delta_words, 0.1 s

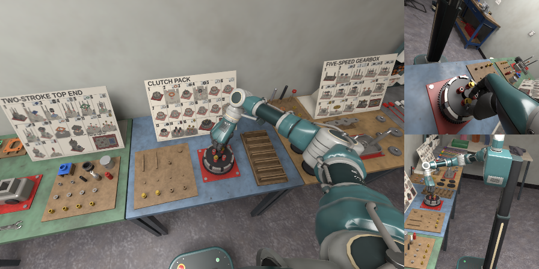R 86 626 400, 1 100 0, -69 1 -73, 5, tips 15 32 125, 15 62 126, 7 43 74, -10 40 66, -21 39 60. Base. Head -11 53. Camera 1527, 0 80 60, 100 0 0

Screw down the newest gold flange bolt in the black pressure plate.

R right 0 cw 3 close 5t500503500i500495500m500500500r500500499l500500500 B500500500
